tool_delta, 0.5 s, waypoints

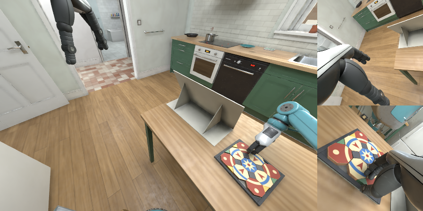R 467 504 244, 0 100 0, -88 0 -48, 23, tips 15 27 124, 24 66 125, 7 65 125. L -170 72 284, 0 100 0, -19 0 -98, 96, tips 15 12 123, 21 -106 124, 4 -106 125. Base. Camera 540, 0 67 75, 100 0 0

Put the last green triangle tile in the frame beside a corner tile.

R500500492500500500501t500499500i500501500m500501500 B500500500
